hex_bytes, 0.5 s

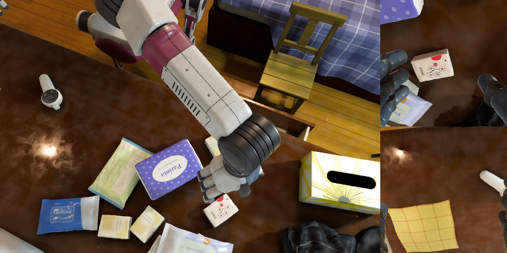R -555 487 562, -4 100 5, 91 6 -42, 126, tips 0 -75 145, 23 74 147, 0 74 147, -23 74 147. L 83 616 122, -1 100 -7, 97 3 25, 79, tips 0 49 145, 23 -48 147, 0 -48 147, -23 -48 146. Camera 1401, -1 92 40, 100 1 0

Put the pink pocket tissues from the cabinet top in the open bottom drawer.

8007FF8008008008010008008008008008008008008008008008008006F86E082B8467A988A60F800800800800800800800800800800800800
